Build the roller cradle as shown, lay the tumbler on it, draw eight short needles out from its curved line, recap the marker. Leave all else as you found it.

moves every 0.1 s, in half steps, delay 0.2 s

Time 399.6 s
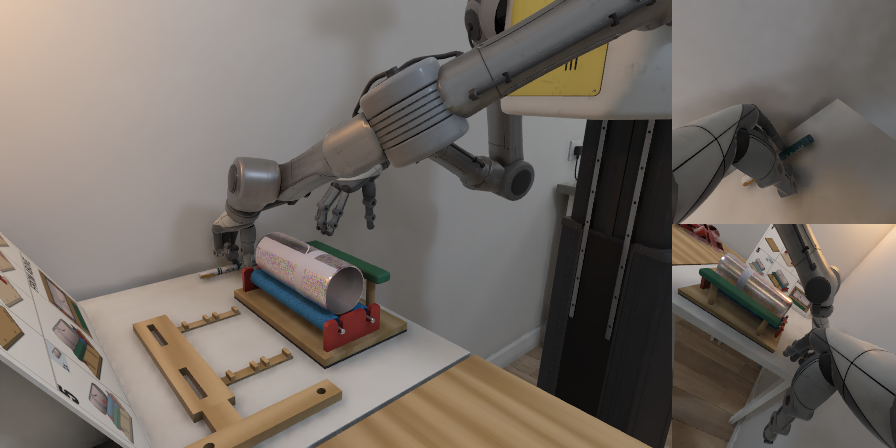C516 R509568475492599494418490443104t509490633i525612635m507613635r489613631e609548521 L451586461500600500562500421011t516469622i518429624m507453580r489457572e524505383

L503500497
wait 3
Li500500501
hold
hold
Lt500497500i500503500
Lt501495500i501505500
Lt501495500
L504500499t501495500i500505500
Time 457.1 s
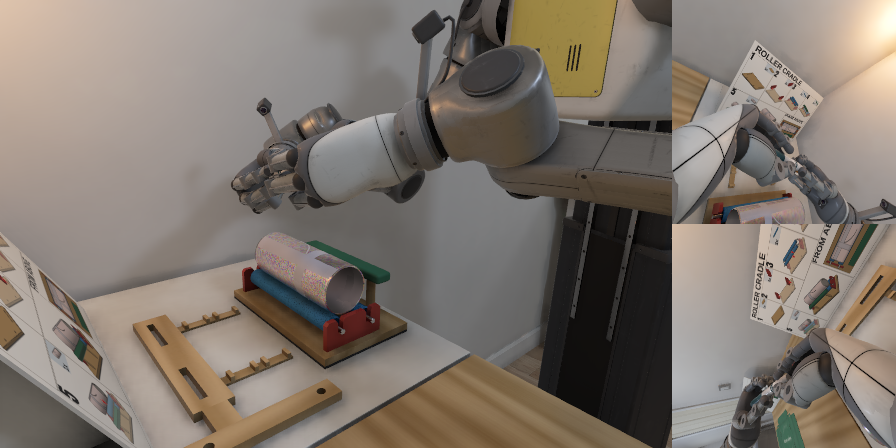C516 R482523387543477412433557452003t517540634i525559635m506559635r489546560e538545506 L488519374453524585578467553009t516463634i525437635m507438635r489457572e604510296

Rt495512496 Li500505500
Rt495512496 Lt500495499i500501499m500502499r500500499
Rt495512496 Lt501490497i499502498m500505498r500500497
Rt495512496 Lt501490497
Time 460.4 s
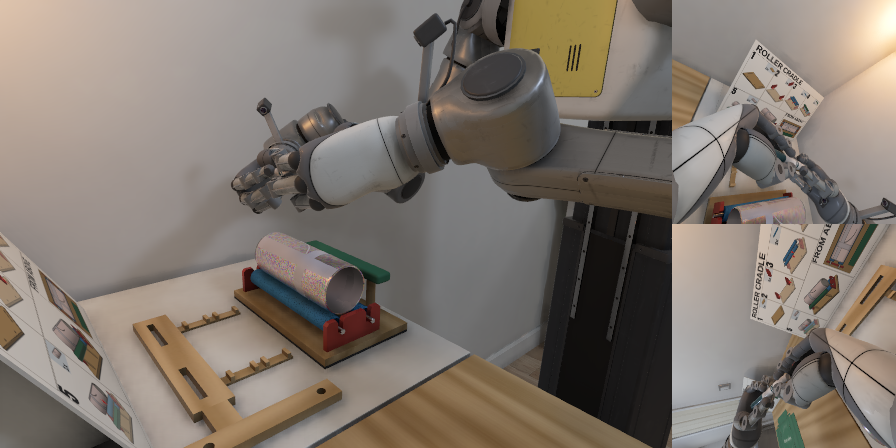C516 R482523387543477412433557452003t517540634i525559635m506559635r489546560e538545506 L489520374453524585578467553006t516464634i526442635m507439635r489457571e604511296

Rt495512496 Lt500492497i499504498m500506497r500500497
Rt495512496 Lt500491497i499505498r500500497
Rt495512496 Lt500489497i499505498m500507497r500500497
Rt495512496 Lt500489497r500499497
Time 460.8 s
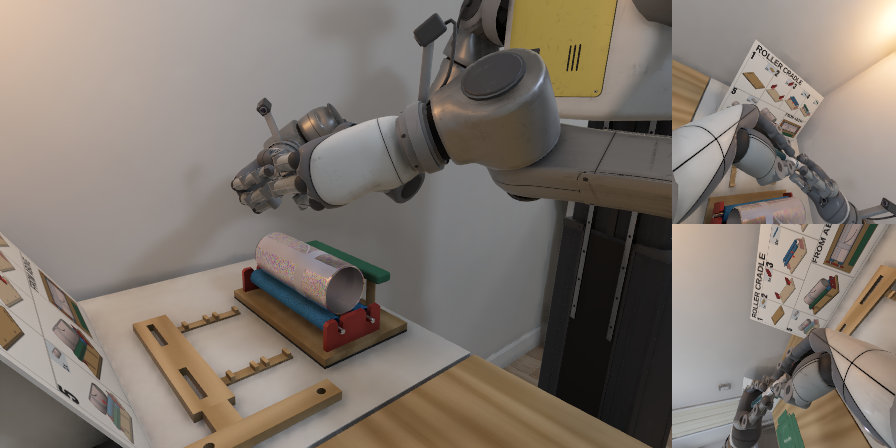C516 R482523387543477412433557452003t517540634i525559635m506559635r489546560e538545506 L489520374453524585578467553004t516462634i525443635m507440635r489456567e604511296

Rt495512496 Lt500489497r500499497
Rt495512496 Lt500489497m499508497r500499497
Rt495512496m501493497 Lt500488497
Rt495512496 Lt500488496r500499498
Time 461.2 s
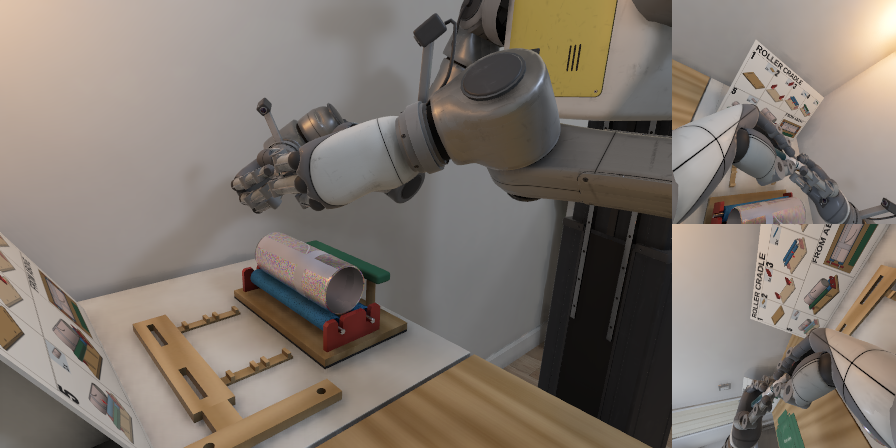C516 R482523387543477412433557452003t517540634i525559635m506559635r489546560e538545506 L489520374453524585578467553004t517462634i525443634m507440635r489455563e604511296

Rt495512495 Lt500488496
Rt495512495 Lt500488496m500509496r500498499
Rt495513495m499493497 Lt500487495
Rt495512496 Lt500486495i499505498m499510495
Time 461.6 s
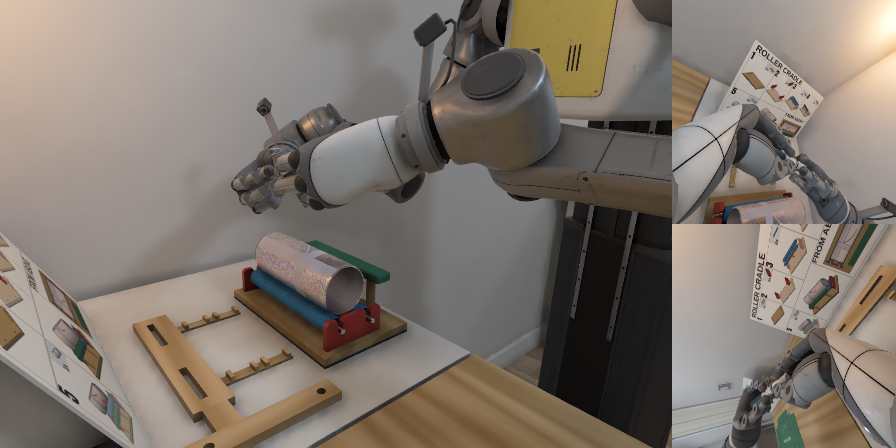C516 R482523387543477412433557453003t517540634i525559635m507560635r489546560e538545506 L489520374453524585578467553003t517461634i525443634m507440636r489454561e604511296

Rt495512496 L504498501t500486495
Rt495512496m500492497 L504498499t500486495
Rt495512496 L504498499t500486495
Rt495512496 L502498499t500486495
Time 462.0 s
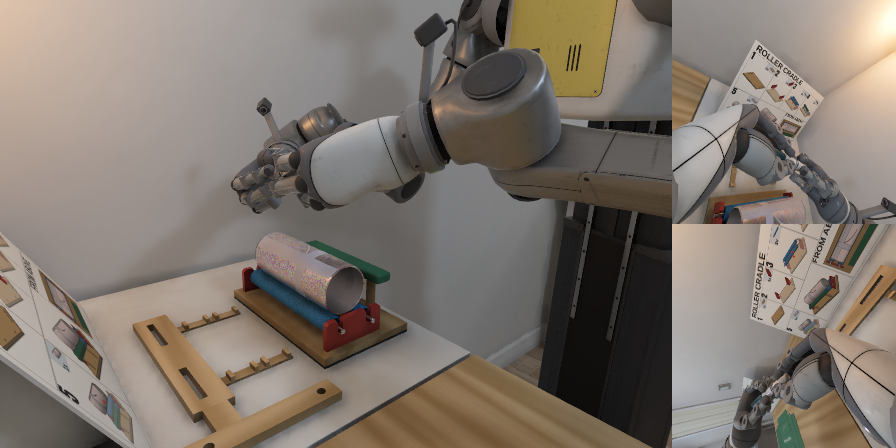C516 R482523387543477412433557453003t517540633i525559635m506560635r489546560e538545506 L489520374453524585578467553003t517461634i525443634m506440635r489453560e604510296

Rt495513496m500493497 L503496497t499486495
Rt495513496 L505496497t499486495
Rt495513496m499493496 Lt499486495
Rt495512495 L505496497t499486495
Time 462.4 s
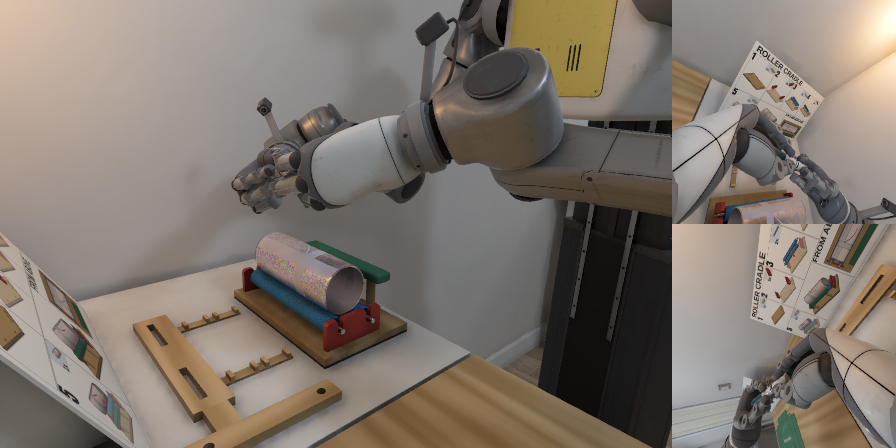C516 R482523386543477413433557452003t517540634i525559635m507560636r489546560e538545505 L489520373453524585578467553003t517461634i526443634m506440635r489453560e605510296

Rt495512496m499492496 L503496497t499486495i499504499
Rt495512496 L503496497t499486495
Rt495512496m500492496 L503496495t499486496
Rt495513496 L505496495t499486495i499505498m500510495
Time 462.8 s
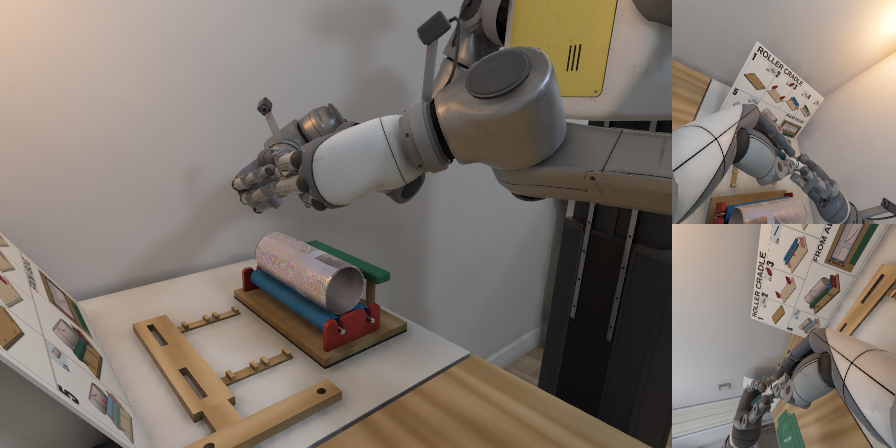C516 R482523386543477413433557452003t517540634i525559635m506560636r489546560e538545505 L489520373453524585578467553003t517461634i526443635m506440635r489453560e605510295

Rt495513496 Lt498486495m500511495
Rt495513496 L505496495t498486495
Rt495513496 L505496495t498486495
Rt495513495 L505496495t498486495
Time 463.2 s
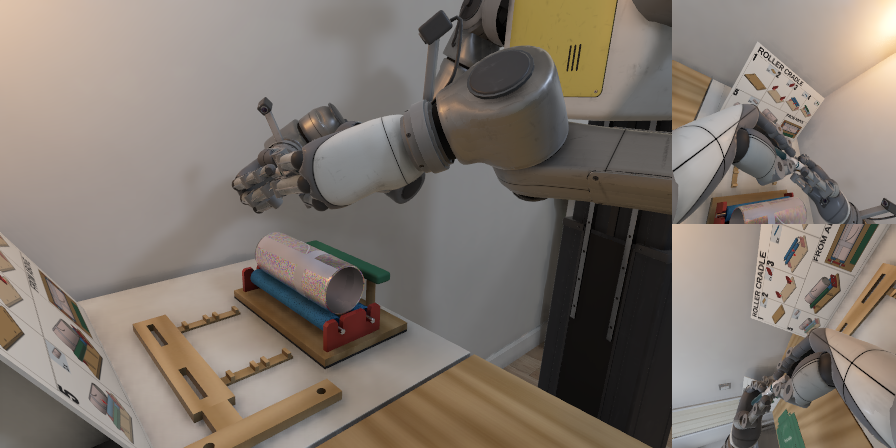C516 R483523386543477413433557452003t517540634i525559635m507560636r489546560e538545505 L490519373453524585578467553003t517461634i526443635m507440636r489453560e606509295

Rt495513495 L504496499t498486495
Rt495512495 Lt498486495
Rt495512496 L504498501t498486495
Rt495512496 L504498499t498486495
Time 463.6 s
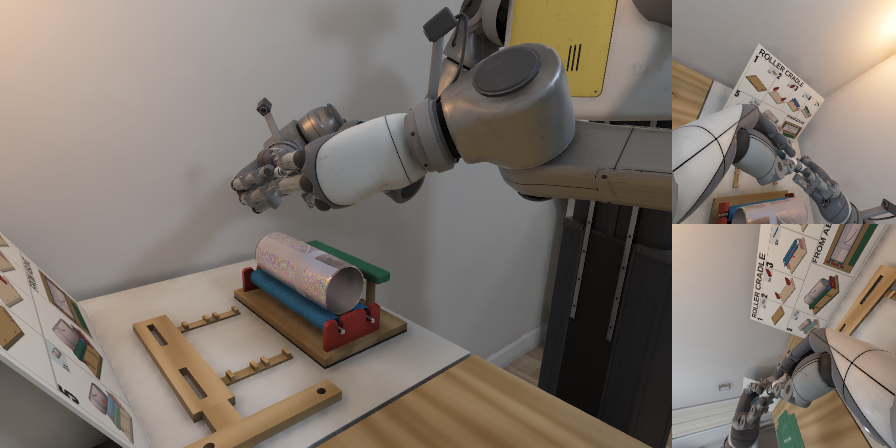C516 R482523387543477412433557453003t517540634i525559635m507560636r489546560e538545506 L490519371453524585578467553002t517461634i526444635m507441636r489453560e607508294

Rt495512496 Lt498486495m499511494
Rt495513496i499496499 Lt498486495i498504499
Rt495513496 Lt498486495
Rt495513496 Lt498486495
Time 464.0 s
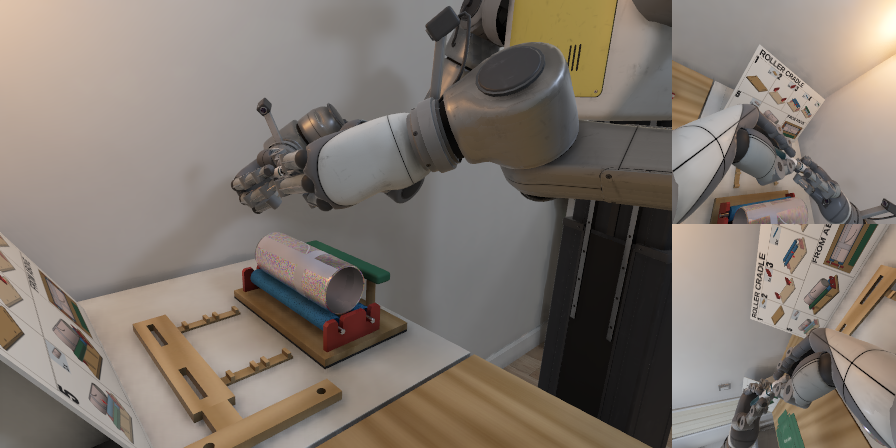C516 R482523387543477412433557453003t517540634i525559635m507560636r489546560e538545506 L491519371453524585578467553001t517460634i526444635m507441635r489453560e607508294

Rt495512495 Lt497486495
Rt495512495 L502496500t497486495
Rt495512495 L505496497t497486495
Rt495512496 L507496496t497486495
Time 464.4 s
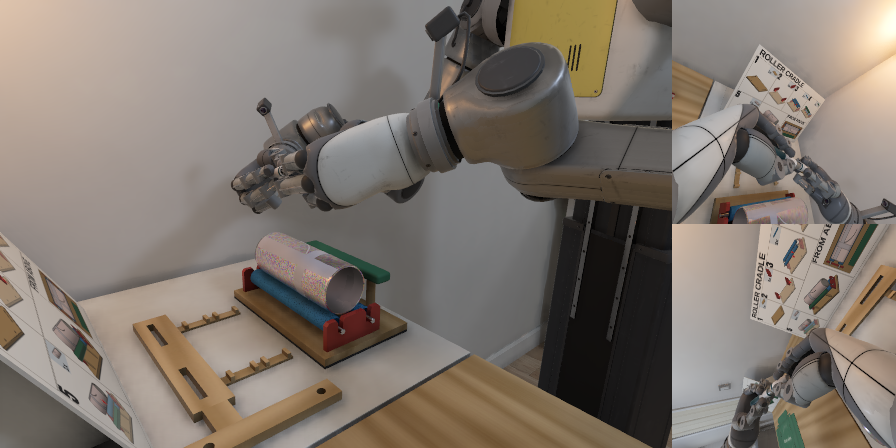C516 R482523387543477412433557452003t517540634i525559635m507560636r489546560e538545506 L491519371453524585578467553002t517460634i525443635m507441635r489453560e607508294

Rt495512496 L508496492t497486495
Rt495512496 L509494490t497486495
Rt495512496 L509494488t497486495
Rt495512496 L509494488t497486495
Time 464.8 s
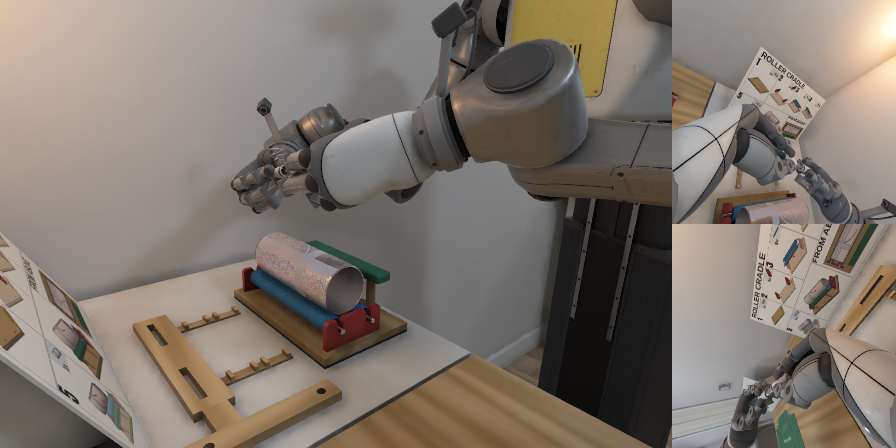C516 R482523387543477412433557452003t517540634i525559635m507560636r489546560e538545506 L492518369453524585578467553002t517460634i525443635m507441635r489453560e609506293

Rt495512496 L509494490t496486495
Rt495512496m500492496 L508494494t496486495
Rt495512496 L507496496t496486495
Rt495512496 L504496499t496486495
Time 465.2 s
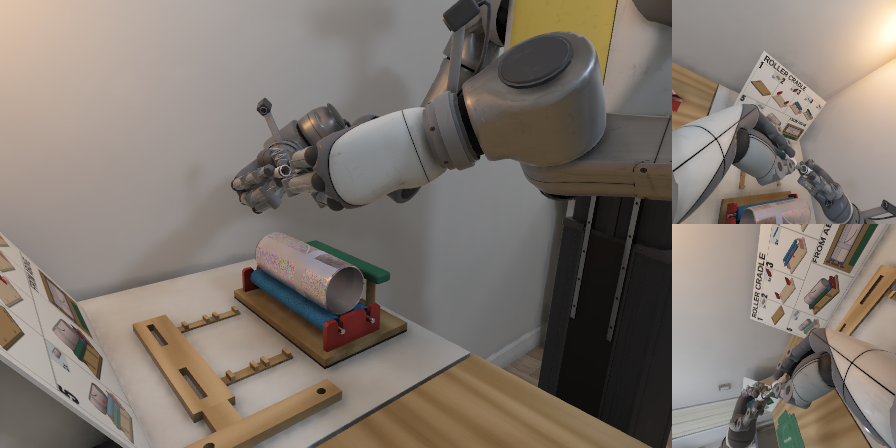C516 R482523387543477412433557452003t517540634i525559635m507560636r489546560e538545506 L493518366453524585578467553002t517460634i525443635m507441635r489453560e612504292

Rt495513496 Lt496486495
Rt495513496 Lt496486495
Rt495513496 Lt496487495
Rt495513495 Lt496487496
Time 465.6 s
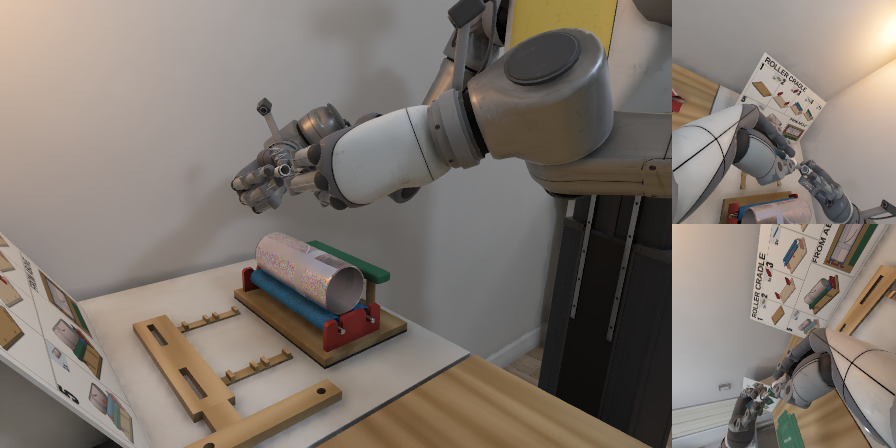C516 R482523387543477412433557453003t517540634i525559635m507560636r489546560e538545506 L494517365453524585578467553002t517461634i525443635m507441635r489453560e613503291

R502498509500502500500t495513495 Lt495486496i499504499
R500498516502504500500t495512495 Lt495486495
R500500525504508501500t495512496 L501498504496502501500t495486495
R501502531504510501500t495512496 L500498508491506502500t495486495
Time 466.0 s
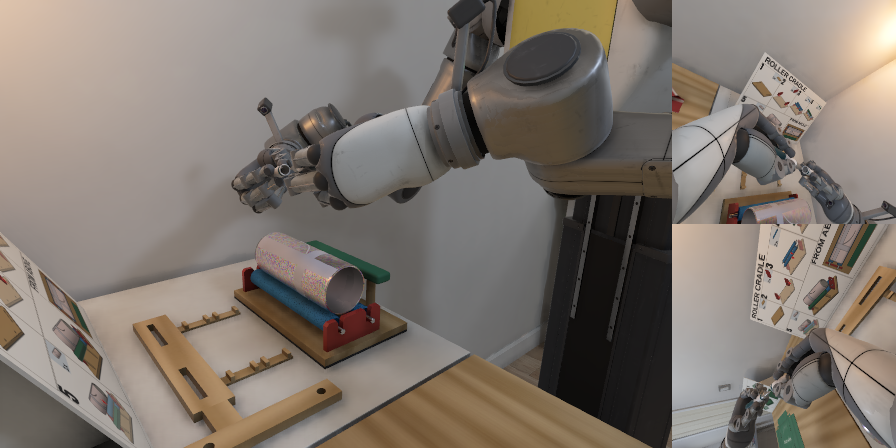C516 R482523388542478412432557453003t517540634i525559635m507560636r489546560e538546506 L494517365453524585578467553002t517461634i525443635m507441635r489453560e613503291

R501502537504512501500t495512496 L501498515485510502500t495486495
R501500539505514503500t495512496 L500498518481514503500t495486495
R500502541505516503500t495512496 L499498520476516504500t495486495
R498502541504514501500t495512496 L501500521474516504500t495486495
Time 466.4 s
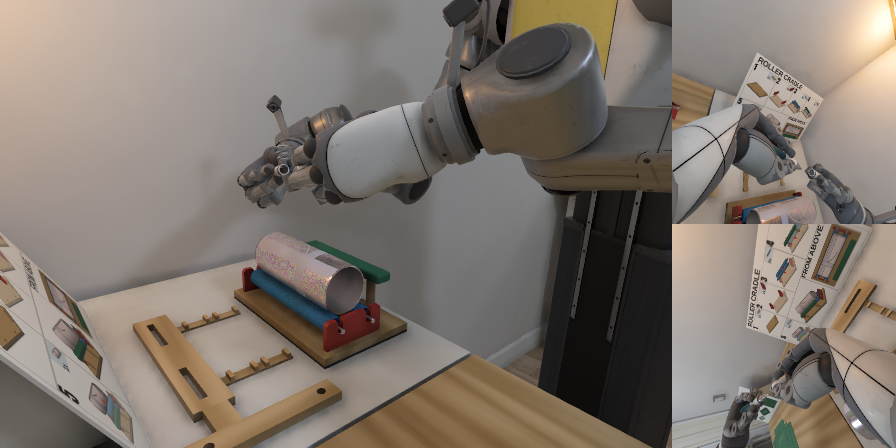C516 R481524394534481408428558461003t517540634i525559635m507560636r489546560e543547510 L494518367457530585582473551002t517461634i525443635m507441635r489453560e611500290

R499500539504514501500t495512496 L501500523474518504500t494487495e462460487
R499500539506514501500t495512496 L500500525474518504500t494487495
R501502539506514501500t495512496m499491496 L500500525474518504500t494487495m499511494
R501500537505514503500t495512496 L500498525474518506500t494486495i500503498
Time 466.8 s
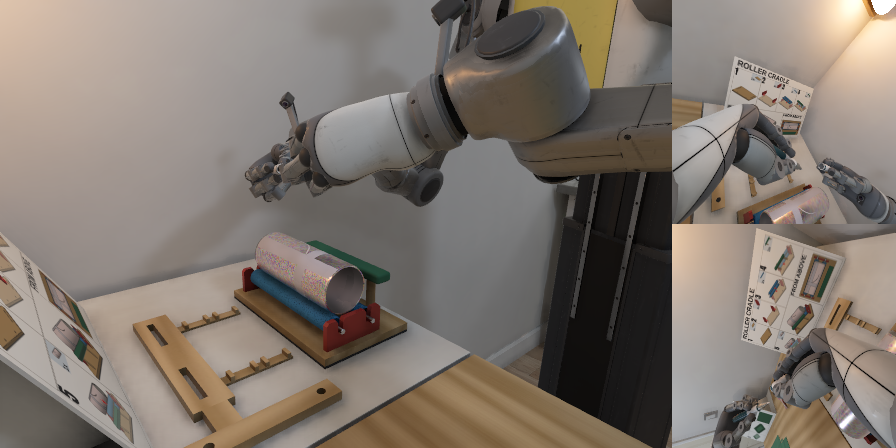C516 R480525402524486404424558472003t517540634i525559635m507560636r489546560e550549513 L494518371466545583589485544002t517461634i525443635m507441635r489453560e604493287

R499498537503514503500t495512496 L501498523474518506500t494486495
R499500539504514501500t495512496 L501500523474518504500t494486495
R496504540506514501500t495513496 L500502525474518504500t494487495i499503499m500511494
R496506542505514503500t495513496 L500502525472518504500t494487495e453466499
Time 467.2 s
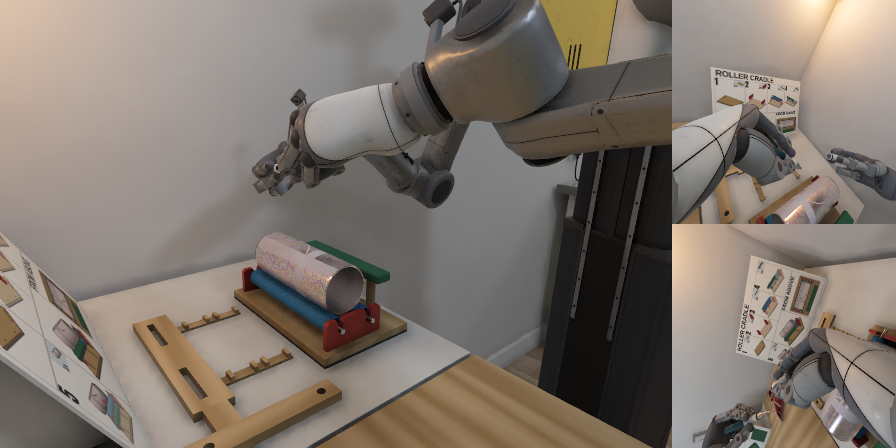C516 R479525411514490401420558483003t517540634i525559635m507559636r489546560e558551515 L494519376475559577594497534001t517460634i526443635m506442635r489453560e596487286

R496508542503514503500t495513496 L500500527472518504500t494487495
R496510542504514501500t495512495 L500500525474518506500t494487496
R496508542506512501500t495512495m499491495 L500498525474518506500t494487496
R496508542506512501500t495512495 L502500525474518504500t494487496
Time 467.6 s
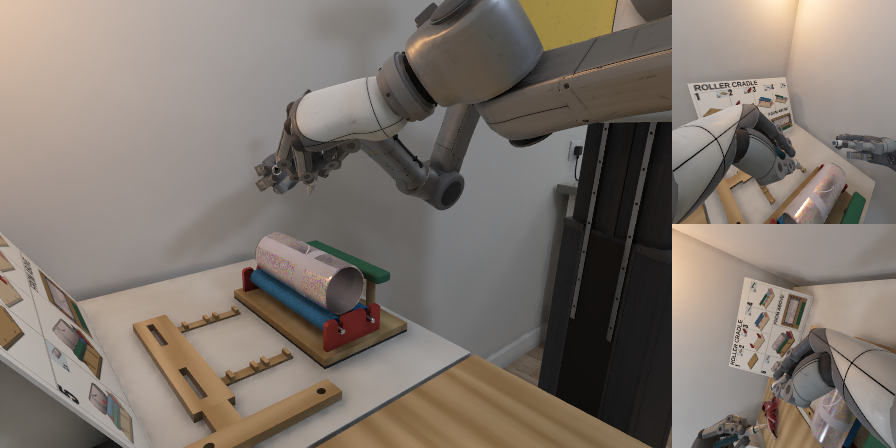C516 R478528419503495400418557494003t517540634i525559635m507559636r489546560e564553516 L494521381482573566598505520001t517460633i526443635m506442635r489453560e587481286

R495510544504514501500t495512496 L502500527474518504500t494487495
R493512544503514503500t495512496 L502502527474518504500t494487495
R494512542505512503500t495512496 L502502527474518504500t494487495e452474513
R492510539506512501500t495512496 L502500527474518506500t494487495
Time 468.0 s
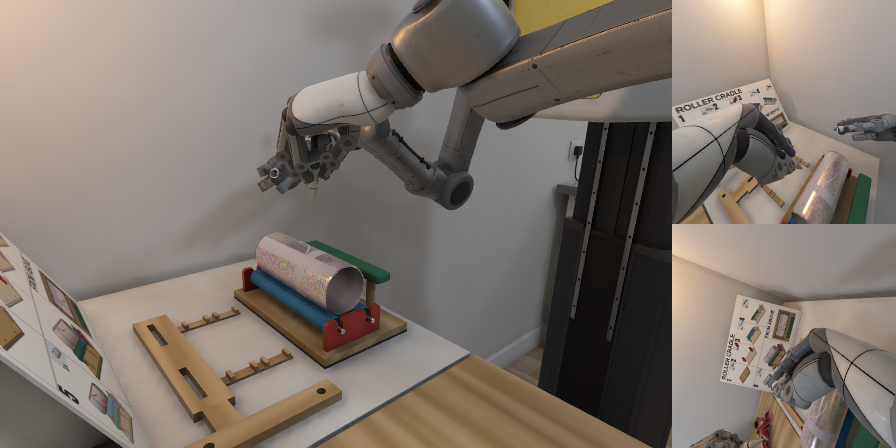C516 R476530429493499400418557505003t517540634i525559635m506559635r489546560e571553518 L494522386487584553599512505001t517460634i526443635m506442635r489453560e578476288

R492510541504514501500t495512496 L502502527474518506500t494487495
R494510542503514503500t495512496 L501506529474518504500t494487496
R495508538505512503500t495513496 L500508533474518504500t494487496
R494506533504510501500t495513496 L501510539472518504500t494487496
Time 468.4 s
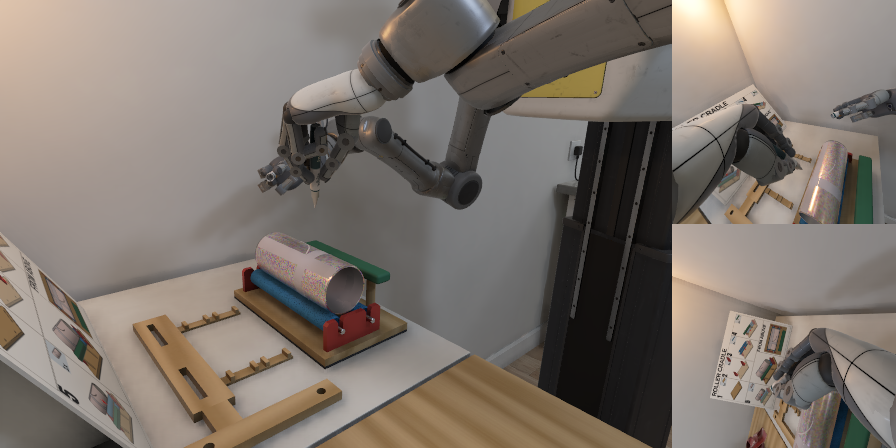C516 R474533438483502401418555515003t517540634i525559635m506559635r489546560e576553520 L494523391490592537598515489001t517460633i526443635m506442635r489453560e568472291

R496506524502508500500t495512496 L500512543472516505500t494487495
R500506516502506500500t495512496 L499514545474516506500t494487495
Rt495512496 L501516548474518504500t494487496e436492544
Rt495512496 L501520548474518504500t494487496
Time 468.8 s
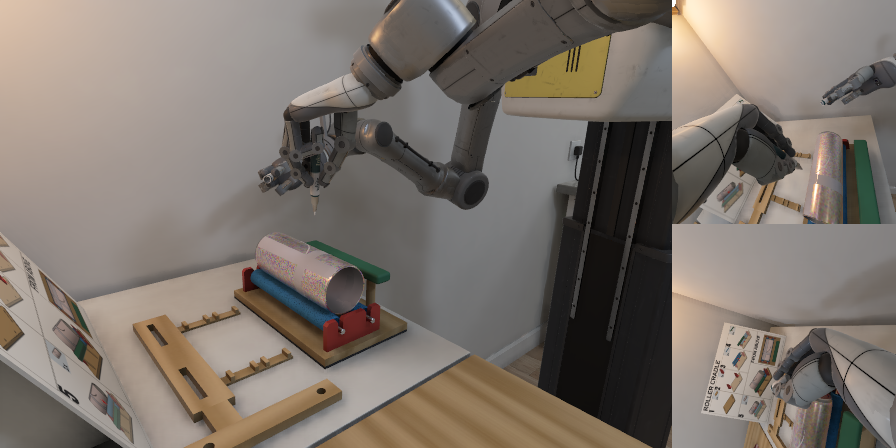C516 R472535444477505403419554522003t517540634i525559635m506559635r489546560e580553520 L494526398490598519595515473001t517460634i526443635m506442635r489453560e555471298

Rt495512496 L499522545474518506500t494487496
Rt495512496 L500524541474518504500t494487496
Rt495512496 L502524535476516504500t501486495i498507498m500508497
Rt495512496 L503524530480514505500t501486495e461498542
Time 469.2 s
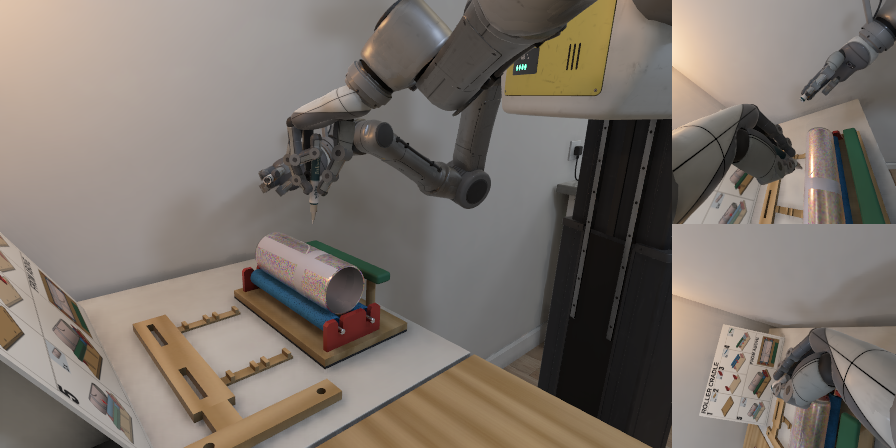C516 R472535445476505403419554523003t517540634i525559635m506559635r489546560e582553520 L493531408487599501590512458001t517460634i526443635m506442635r489453560e542471309

Rt495512496 L503520519485510502500t501486495
Rt495513496m500492496 L503512511489506502500t501486495
Rt495513496 L503506505t501486495i498506497
Rt495513496 L502502500500502500500t501486495
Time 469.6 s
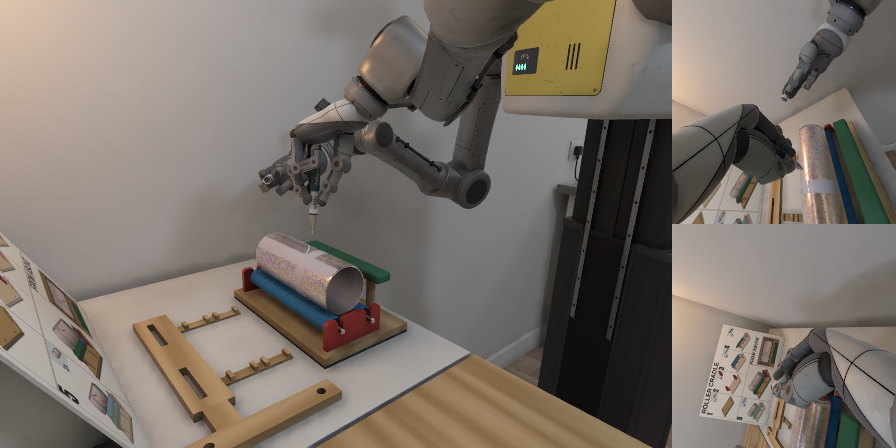C516 R472535445476505403419554523003t517540634i525559635m506559635r489546560e582552519 L493536413484598488585507448001t517459634i526443636m506441636r489453560e533470318

Rt495512496 Lt501486495
Rt495512496 Lt501486495
R502498500t495513495 L504498501t501486495
Rt495513495 Lt501486495
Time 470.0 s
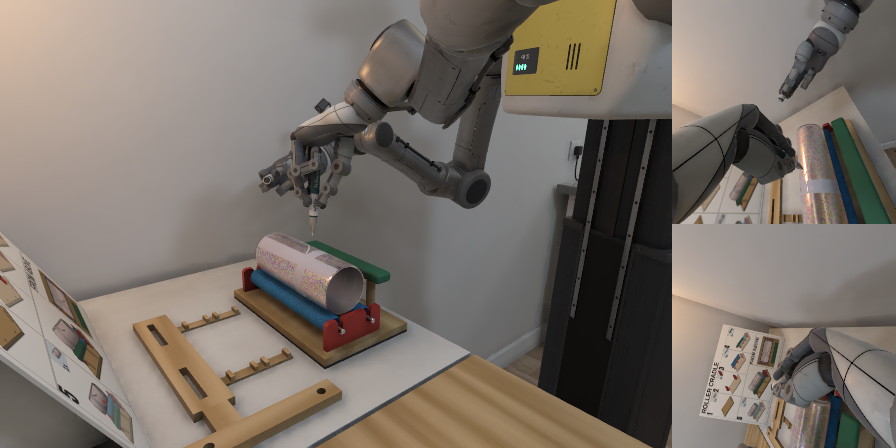C516 R472535445476505403419554523003t517540634i525559635m507559635r489546560e582552520 L493537413484598488584507447001t517459634i526443635m506441636r489453560e532471319

Rt495512496 L502498500t501486495
R502498499t495512496 Lt501486495
Rt495512496 Lt501486495
Rt495513496 Lt501486495
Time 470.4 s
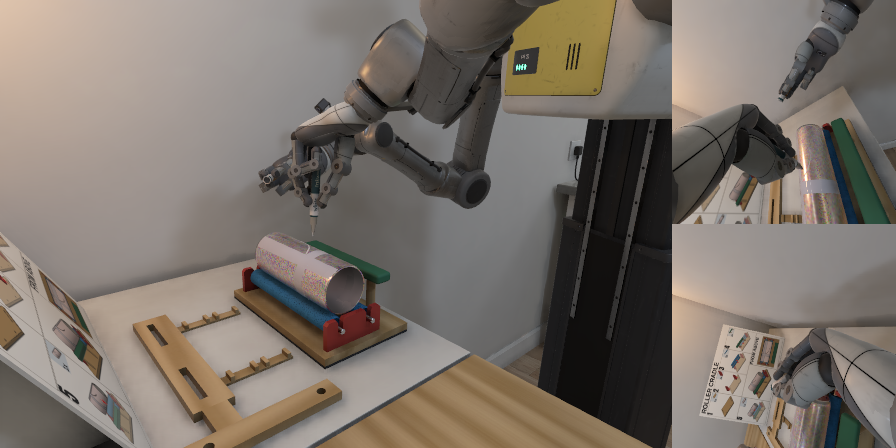C516 R472535445476505403419554523003t517540634i525559635m507559635r489546560e582552520 L493537413484598488584507447001t517459634i526443635m506441636r489453560e532471319

Rt495513496 Lt501486495
Rt495512496 Lt501486495
Rt495512495 Lt501488496m500507496
Rt495513495 L500502498t501490497i498505498
Rt495512495 L499506496t501490497i499505498m500506497
Rt495512496 L499506496t501491497
Rt495512496 L499506494t501491497i499504498
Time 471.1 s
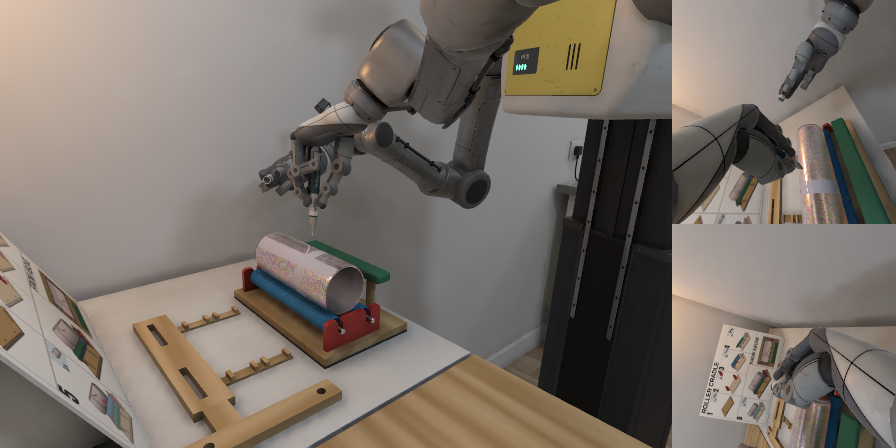C516 R472535444476505403419554523003t517540634i525559635m507559635r489546560e582553519 L493537413484598488585507447001t517460634i526443635m506441636r489453560e532471319

Rt495512496 L498508493t501492497
Rt495512496 L498510493t501492498
Rt495512496 L499508496t500492498i499504499m500505498
Rt495512496 L499506496
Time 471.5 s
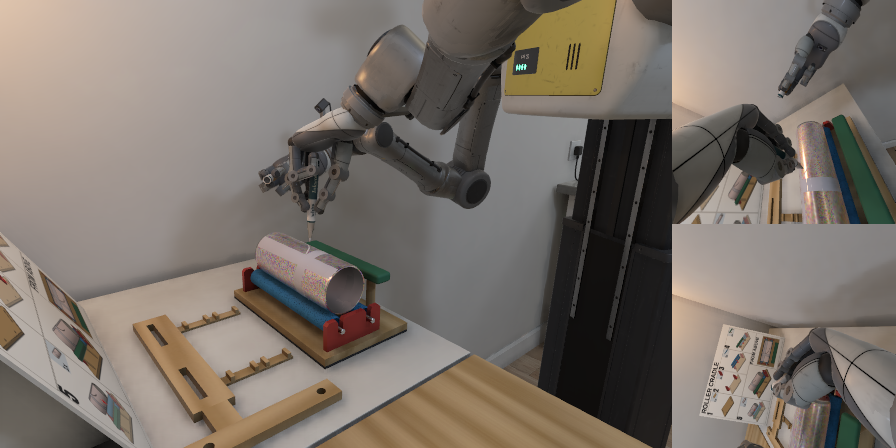C516 R472535444476505403419554523003t517540634i525559635m507559635r489546560e582553519 L492539412484598488585507447001t517460634i526443635m506441636r489453560e533472318

Rt495512496 L499504496
Rt495512496 L500502498
Rt495512496
Rt495512496 L502500500
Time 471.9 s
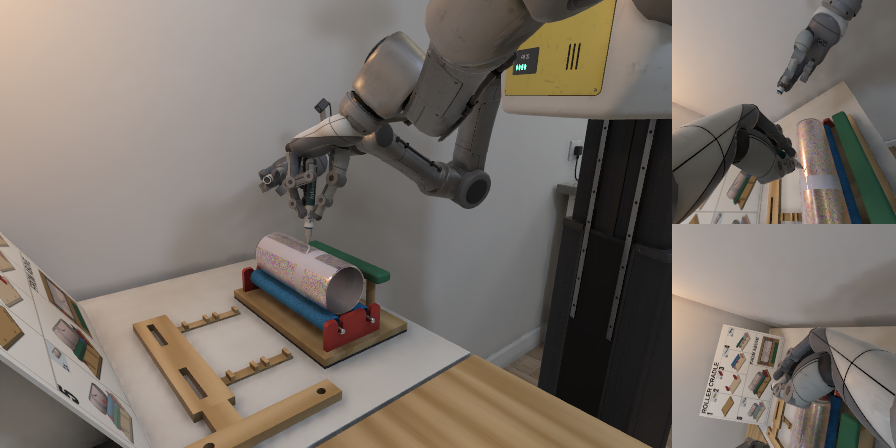C516 R472535444476505403419554523003t517540634i525559635m507559635r489546560e582553519 L491541411484598488584507447001t517460634i526443635m506441636r489453560e534473317

Rt495512496
Rt495512496 Lt500492497
Rt495512496 Lt500492497
Rt495512496 Lt500492497
Rt495512496 Lt500493497
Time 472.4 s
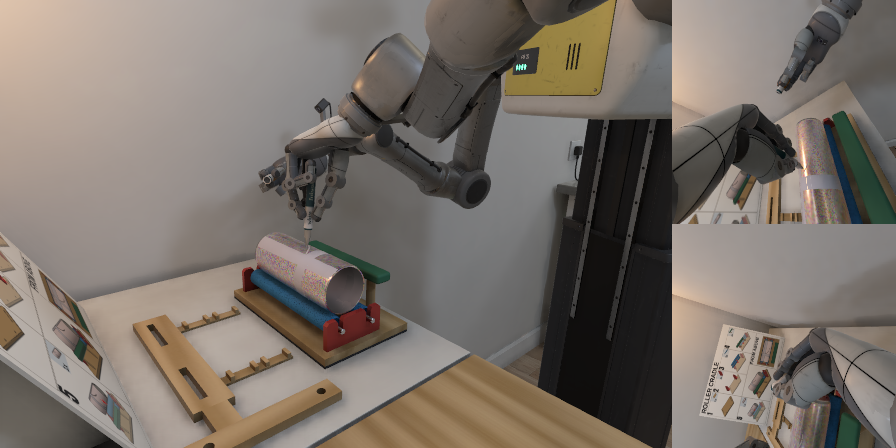C516 R472535444476505403419554523003t517540634i525559635m507559635r489546560e582553519 L491541411484598488584507447001t517460634i526443635m506441636r489453560e534474317

Rt495512496
Rt495512496
Rt495512496 L505498497
Rt495512496
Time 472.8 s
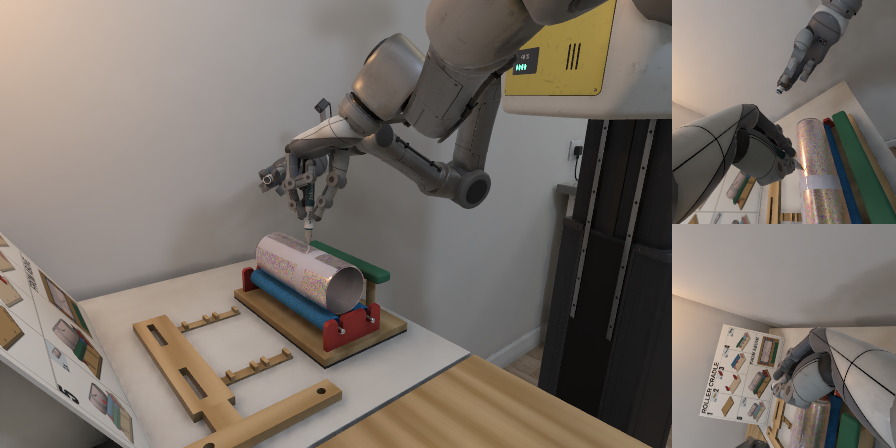C516 R472535444476505403419554523003t517540634i525559635m507559635r489546560e582553519 L491541411484598488584507447002t517460633i526443635m506441636r489453560e534474317

Rt495512496
Rt495512496
Rt495512496
Rt495512496
Rt495512496 L500500500
Rt495512496 L500502502
Rt495512496 L501502502
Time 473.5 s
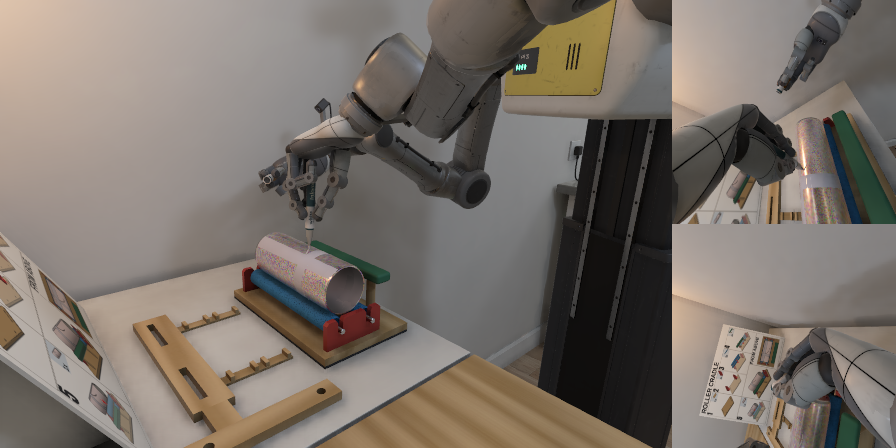C516 R472535444476505403419554523003t517540634i525559635m507559635r489546560e582553519 L491541410484598488584507447002t517460633i526443635m506441636r489453560e534474317

Rt495512496 L501502502
Rt495512496
Rt495512496 L502498499
Rt495512496
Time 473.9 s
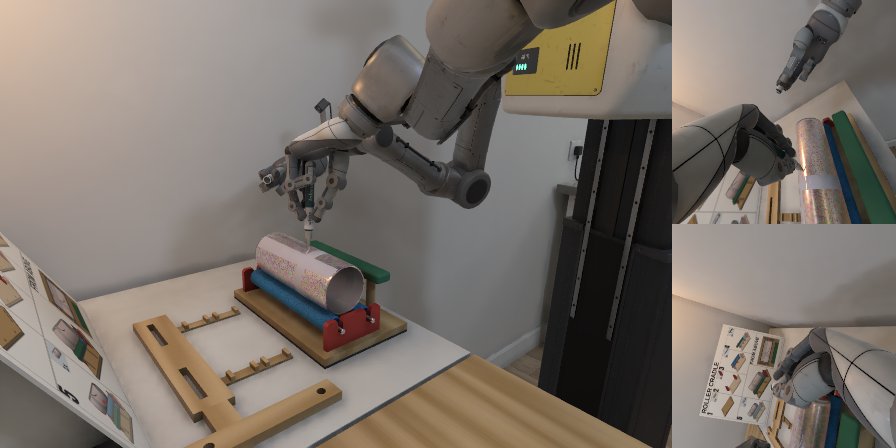C516 R472535444476505403419554523003t517540634i525559635m507559635r489546560e582552519 L491542411484598488584507447001t517460633i526443635m506441636r489453560e534474318

Rt495512496 L502498500
Rt495512496
Rt495512496
Rt495512496
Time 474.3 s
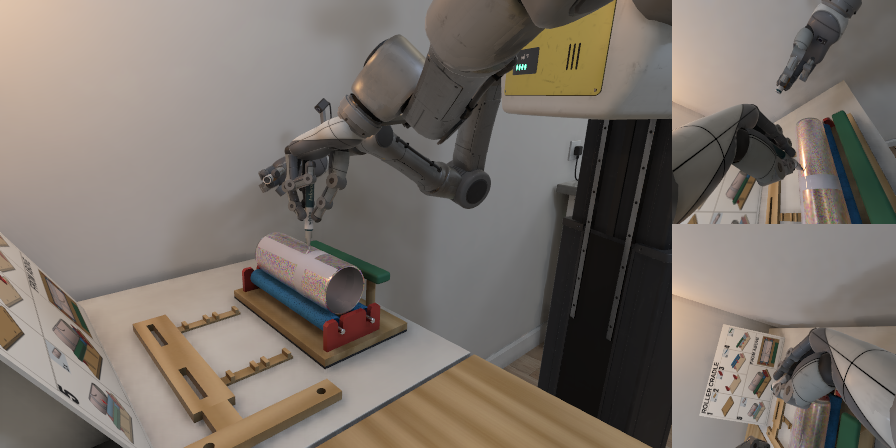C516 R472535444476505403419554523003t517540634i525559635m507559635r489546560e582553519 L491542411484598488584507447001t517460633i526443635m506441636r489453560e534474317

Rt495512496
Rt495512496
Rt495512496
Rt495512496 L502500500
Rt495512496
Rt495512496 L504500501
Rt495512496 L506500501
Rt495512496
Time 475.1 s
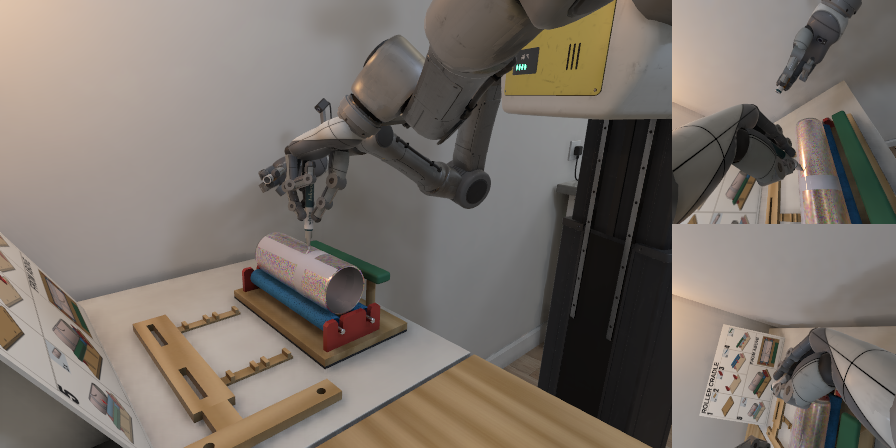C516 R472535444476505403419554523003t517540634i525559635m507559635r489546560e582552519 L491542411484598488584507447001t517460633i526443635m506441636r489453560e534474318

Rt495512496 L506498501
Rt495512496
Rt495512496 L504500501
Rt495512496 L506500501
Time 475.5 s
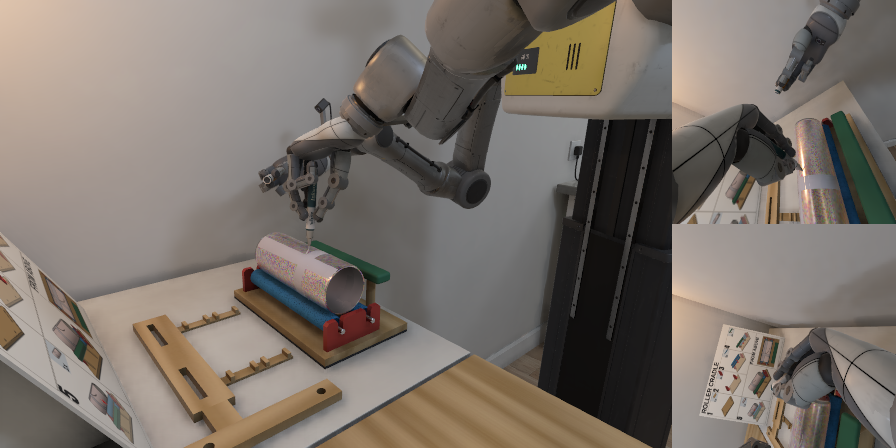C516 R472535444476505403419554523003t517540634i525559635m507559635r489546560e582553519 L492542411484598488585507447001t517460633i526443635m506441636r489453560e534474318

Rt495512496
Rt495512496 L504500501
Rt495512496 L504500501
Rt495512496 L506500501
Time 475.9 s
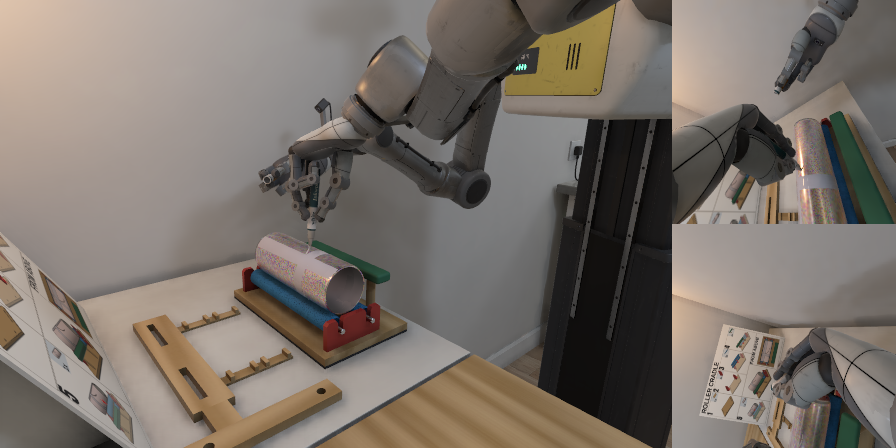C516 R472535444476505403419554523003t517540634i525559635m507559635r489546560e582553519 L492542411484598488584507447001t517460633i526443635m506441636r489453560e534475318

Rt495512496
Rt495512496 L506498501
Rt495512496 L506500501
Rt495512496
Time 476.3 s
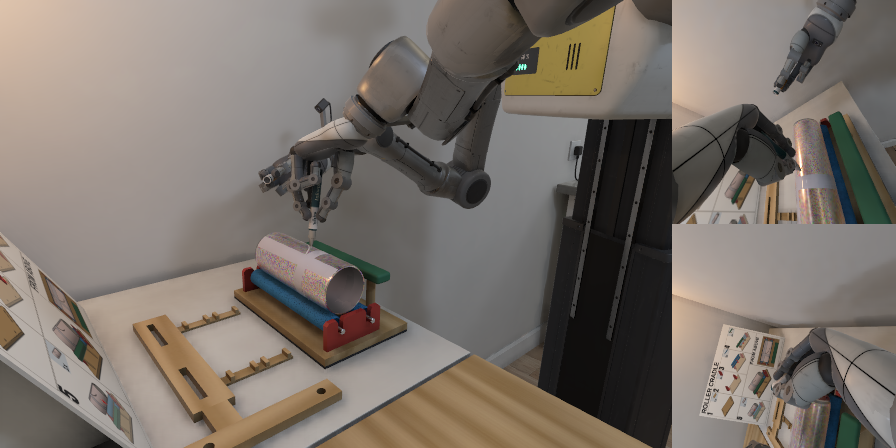C516 R472535444476505403419554523003t517540634i525559635m507559635r489546560e582552519 L493542412484598488584507447002t517460633i526443635m506441636r489453560e534475318

Rt495512496 L504500501
Rt495512496
Rt495512496 L506500501
Rt495512496
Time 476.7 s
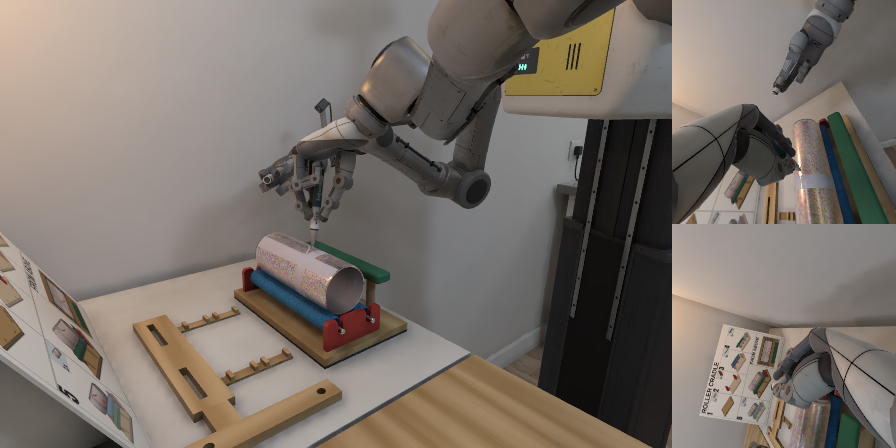C516 R472535444476505403419554523003t517540634i525559635m507559635r489546560e582552519 L493542412484598488584507447002t517460633i526443635m506441636r489453560e534475318

Rt495512496 L506500501
Rt495512496
Rt495512496
Rt495512496
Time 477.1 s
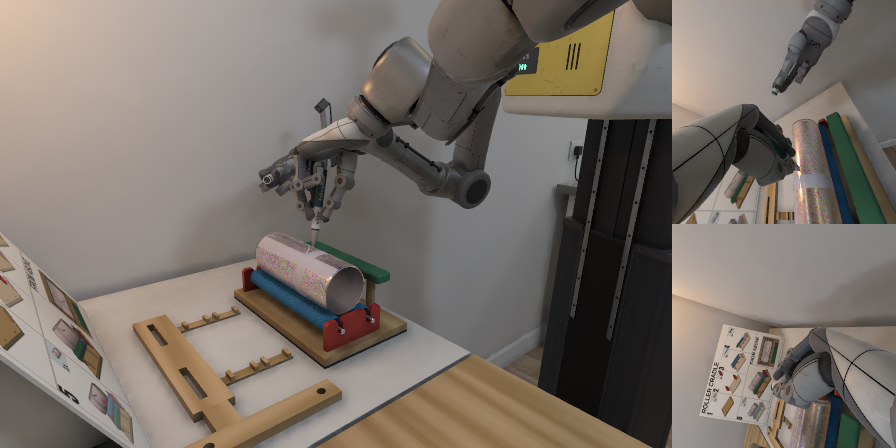C516 R472535444476505403419554523003t517540634i525559635m507559635r489546560e582553519 L494542412484598488584507447002t517460633i526443635m506441636r489453560e534476318

Rt495512496
Rt495512496 L502498499
Rt495512496 L502496500
Rt495512496 L502492500
Rt495512496 L502492500
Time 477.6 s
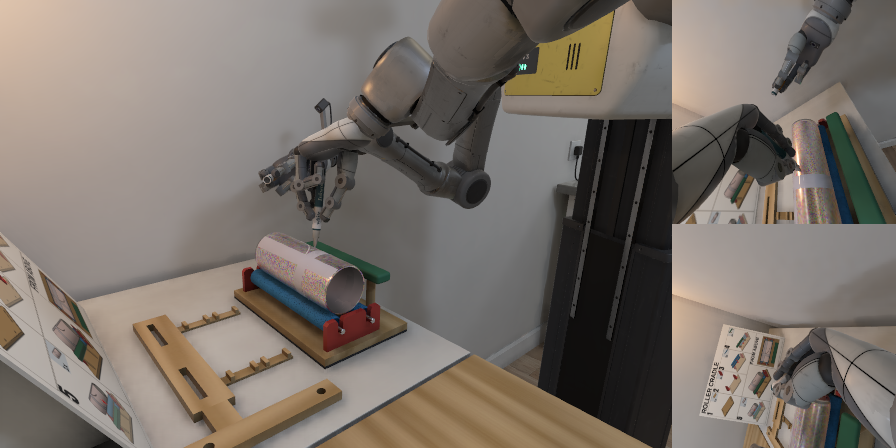C516 R472535444476505403419554523003t517540634i525559635m507559635r489546560e582553519 L494542412484598488584507447002t517460633i526443635m506441636r489453560e534476318

Rt495512496 L502492500
Rt495512496 L500492502
Rt495512496 L498494501
Rt495512496 L496498501
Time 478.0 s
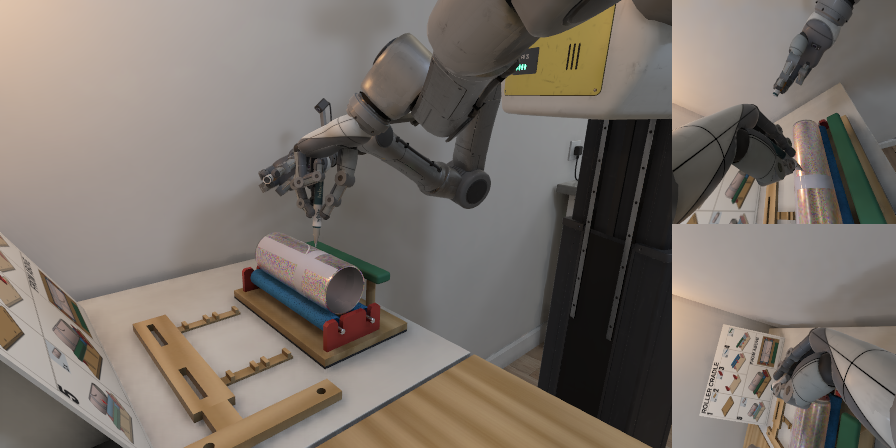C516 R472535444476505403419554523003t517540634i525559635m507559635r489546560e582553519 L494541412484598488584507447002t517460633i526443635m506441636r489453560e534475318

Rt495512496 L494500501
Rt495512496 L494500501
Rt495512496 L496500501
Rt495512496
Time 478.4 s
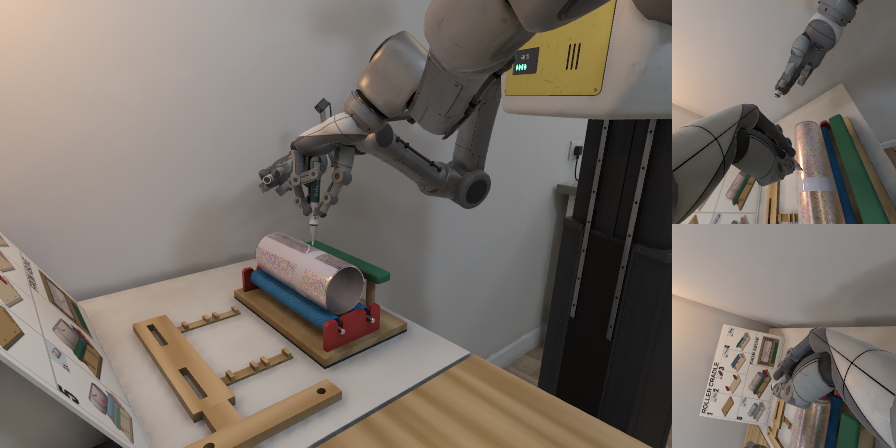C516 R472535444476505403419554523003t517540634i525559635m507559635r489546560e582553519 L493540413484598488584507447002t517460633i526443635m506441636r489453560e533474319

Rt495512496 L500500500
Rt495512496
Rt495512496
Rt495512496
Rt495512496
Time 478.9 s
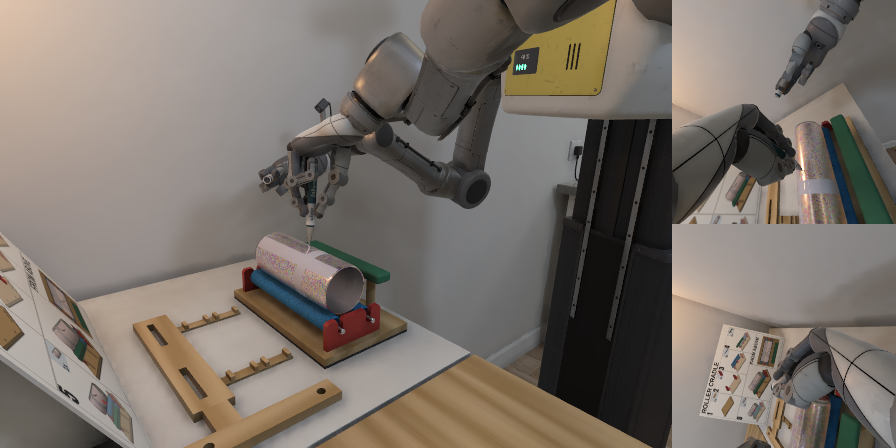C516 R472535444476505403419554523003t517540634i525559635m507559635r489546560e582553519 L492541413484598488584507447002t517460633i526443635m506441636r489453560e533475319

Rt495512496 Lt501491498m500506497
Rt495512496 L502500499502500499500t501491498
Rt495512496 L500500498505500495500t501491497
Rt495512496 L497498495506500493500t501491497
Rt495512496 L495496495506500491500
Rt495512496 L495498497509500490500
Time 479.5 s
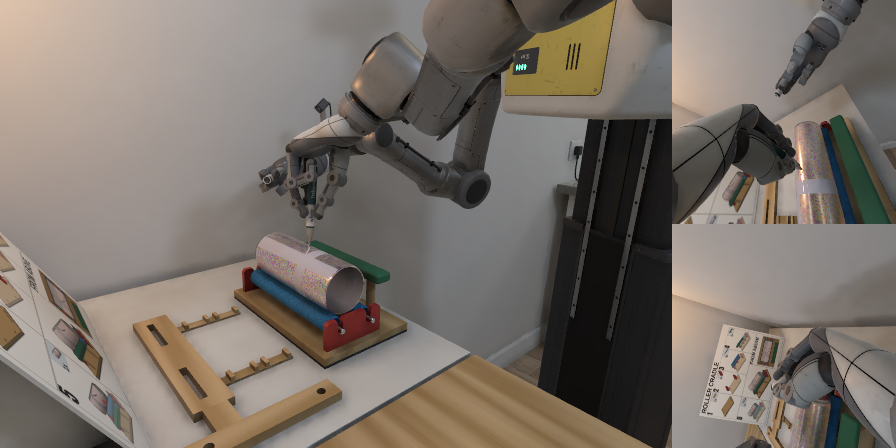C516 R472535444476505403419554523003t517540634i525559635m507559635r489546560e582553519 L491541413487599490585506447001t517460634i526443635m506441636r489453560e534475318

Rt495512496i499496498 L497498497509500490500
Rt495512496 L497498495508500492500
Rt495512496 L499498498506500493500
Rt495512496 L500498500
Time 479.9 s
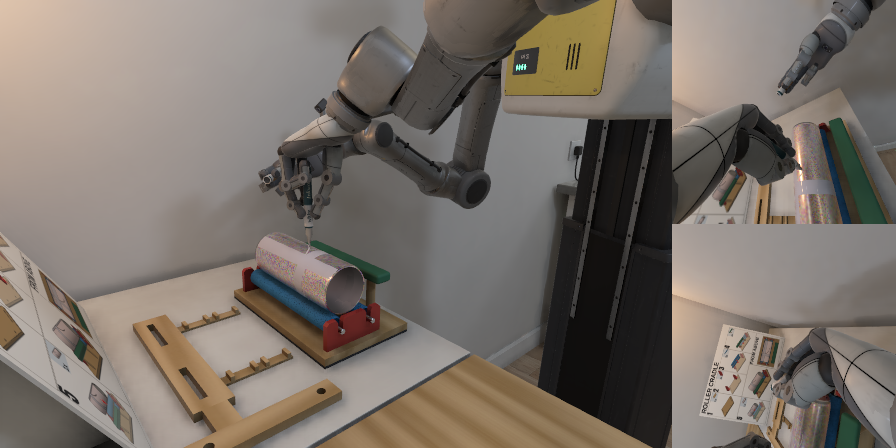C516 R472535444476505403419554523003t517540634i525559635m507559635r489546560e582553519 L490541412494600496585503447001t517460633i526443635m506441636r489453560e535473316

Rt495512496
Rt495512496
Rt495512496
Rt495512496
Rt495512496
Rt495512496
Rt495512496 L502498499
Rt495512496
Rt495512496 L502500499
Rt495512496 L502500499
